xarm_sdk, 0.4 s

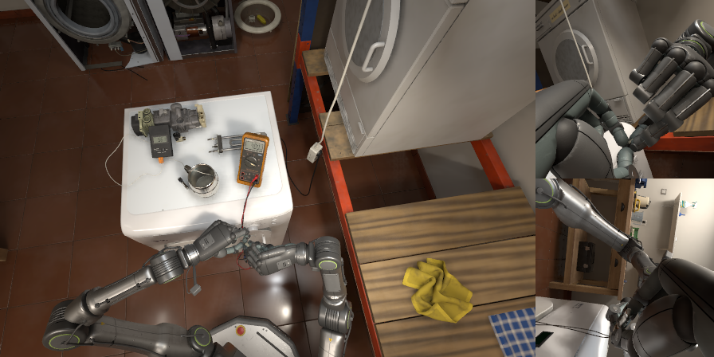R 460 280 46, 4 89 -46, -97 15 20, 0, tips 19 46 147, 19 66 149, 8 54 75, -12 51 67, -26 49 60. L 467 302 34, 49 -42 -76, -82 9 -57, 0, tips 21 -43 129, 22 -65 129, 8 -53 74, -12 -51 66, -26 -50 60. Camera 372 153 965, 31 22 -93, 59 -81 1
right.set_servo_cartesian([460.1, 279.7, 46.5, 156.6, 59.7, -119.4])
right.set_gripper_position(0)
right.move_thumb(18.8, 46.3, 147.4)
right.move_index(19.2, 66.5, 148.5)
right.move_middle(7.9, 53.7, 75.0)
right.move_ring(-12.1, 51.5, 66.6)
right.move_little(-26.1, 49.3, 60.4)
left.set_servo_cartesian([466.8, 301.8, 33.8, -143.3, -17.7, -108.8])
left.set_gripper_position(0)
left.move_thumb(21.2, -43.4, 129.2)
left.move_index(22.2, -64.5, 129.5)
left.move_middle(8.0, -53.4, 74.0)
left.move_ring(-11.8, -51.4, 66.1)
left.move_little(-26.3, -49.7, 60.4)

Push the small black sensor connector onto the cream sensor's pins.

right.set_servo_cartesian([460.2, 281.4, 46.1, 156.6, 59.7, -119.5])
right.set_gripper_position(1)
right.move_thumb(22.5, 81.5, 130.3)
right.move_index(27.1, 29.9, 127.7)
right.move_middle(7.8, 53.4, 75.1)
right.move_ring(-12.2, 51.7, 66.2)
right.move_little(-25.7, 49.3, 60.5)
left.set_servo_cartesian([467.5, 305.0, 32.7, -142.8, -17.7, -109.1])
left.set_gripper_position(3)
left.move_thumb(21.8, -47.4, 126.2)
left.move_index(22.5, -63.6, 128.5)
left.move_middle(8.0, -53.4, 76.0)
left.move_ring(-11.8, -50.4, 68.1)
left.move_little(-25.9, -49.7, 60.8)
